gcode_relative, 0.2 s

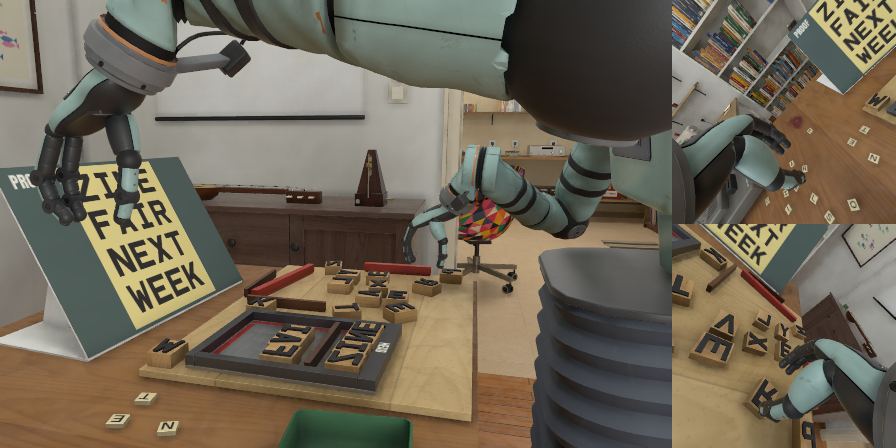R 370 -231 80, 0 0 -100, 92 -38 0, 50, tips 13 8 104, 18 70 105, 3 71 105. L 569 375 252, 0 0 -100, -100 0 0, 34, tips 12 -16 105, 18 -63 105, 3 -63 105. Base. Camera 261 720 313, 28 -94 -17, -96 -29 0

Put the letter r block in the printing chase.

T1 G91 G1 X-3.8 Y-7.7 Z-11.7 A0.2 B0.2 C-0.4 S50.7
T2 G91 G1 X0.0 Y0.0 Z0.0 A0.0 B0.0 C0.0 S34.8
